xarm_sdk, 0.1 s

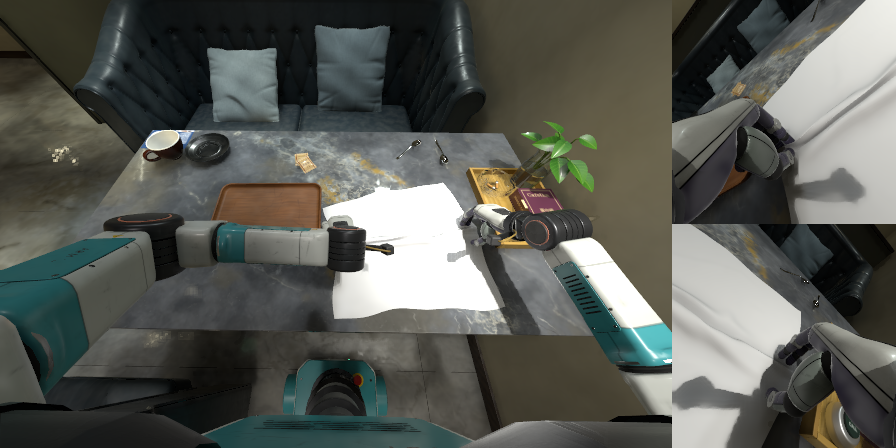R 435 -373 15, 1 0 -100, 99 11 1, 46, tips 15 18 121, 24 79 122, 6 79 123, -9 32 79, -18 32 70. L 396 -17 13, 1 0 -100, -99 -11 -1, 0, tips 16 -41 120, 24 -56 121, 6 -56 121, -8 -30 72, -17 -31 63. Camera 114 2 563, 53 1 -85, 2 -100 0
right.set_servo_cartesian([435.4, -373.3, 14.7, 179.5, 0.0, 96.2])
right.set_gripper_position(417)
right.move_thumb(15.5, 18.4, 121.3)
right.move_index(23.7, 79.3, 122.5)
right.move_middle(6.2, 78.9, 123.0)
right.move_ring(-8.8, 31.8, 78.6)
right.move_little(-18.2, 32.3, 70.3)
left.set_servo_cartesian([396.4, -17.1, 13.4, -179.5, -0.3, -83.6])
left.set_gripper_position(0)
left.move_thumb(15.8, -41.5, 119.6)
left.move_index(23.8, -56.0, 121.3)
left.move_middle(6.0, -55.9, 121.2)
left.move_ring(-8.0, -29.7, 72.0)
left.move_little(-16.6, -30.7, 63.3)

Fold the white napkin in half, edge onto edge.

right.set_servo_cartesian([433.9, -373.5, 8.8, 179.8, -0.1, 96.2])
right.set_gripper_position(454)
right.move_thumb(14.7, 15.2, 122.2)
right.move_index(23.6, 79.4, 122.4)
right.move_middle(6.3, 79.6, 123.3)
right.move_ring(-8.8, 31.6, 78.1)
right.move_little(-18.4, 32.0, 70.6)
left.set_servo_cartesian([395.5, -17.0, 9.1, -179.8, -0.2, -83.6])
left.set_gripper_position(4)
left.move_thumb(16.6, -49.2, 116.8)
left.move_index(22.7, -50.4, 119.6)
left.move_middle(5.8, -52.6, 120.2)
left.move_ring(-7.9, -28.4, 66.7)
left.move_little(-15.7, -30.6, 58.9)
